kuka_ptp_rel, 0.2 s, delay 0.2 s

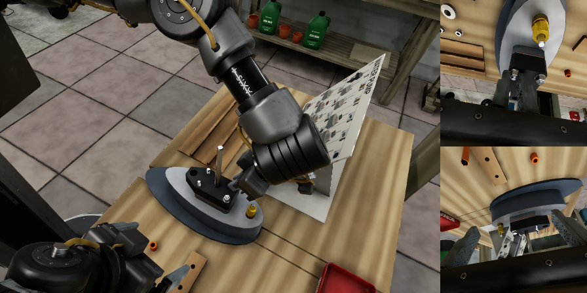R joints 86 27 -98 118 -48 -17 101, 469 -8 992, 17 56 -81, -96 29 0, 110. L joints 96 -2 -144 51 -76 55 -59, 552 199 944, -45 10 -88, -22 -98 -1, 12. Torso joints 794. Base. Camera 602 -128 1468, -18 61 -77, 94 34 5

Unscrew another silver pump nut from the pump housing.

R: PTP_REL {A1 -0.43, A2 -0.04, A3 -0.18, A4 -0.07, A5 0.24, A6 -0.42, A7 -0.37}
L: PTP_REL {A1 -0.84, A2 4.26, A3 6.73, A4 1.37, A5 -1.12, A6 -3.95, A7 7.77}
L: GRIP(0.1)
SET_torso({t1 3.8})
